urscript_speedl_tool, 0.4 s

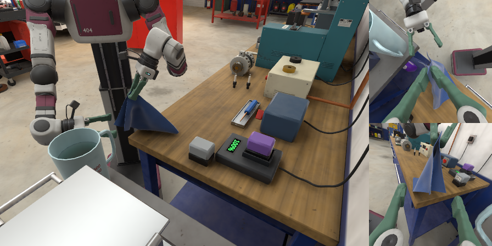R -269 477 633, 89 22 41, 42 0 -91, 100. L -185 379 683, -48 85 -22, -37 3 93, 2. Camera 1453, 0 59 81, 100 0 0

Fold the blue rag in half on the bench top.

speedl(in_tool([0.002, -0.002, 0.053, 0.00, 0.06, 0.00]), a=5) # right
rq_move(1) # right
speedl(in_tool([0.000, 0.000, 0.000, 0.00, 0.00, 0.00]), a=5) # left
rq_move(255) # left
